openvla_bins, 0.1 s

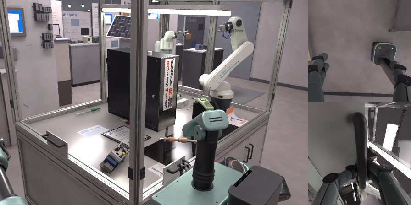R 143 343 1416, -49 -57 65, 27 -82 -51, 0, tips 0 -3 143, 12 1 145, -12 7 147. L -384 317 637, -3 95 32, 66 -21 72, 126, tips 0 75 145, 12 -74 147, -12 -74 147. Camera 896, 4 -95 -32

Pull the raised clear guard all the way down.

128 128 128 128 128 128 0 128 121 133 128 134 132 128 137 133 128 128 128 128 128 128 255 128 128 128 128 128 128 128 128 128
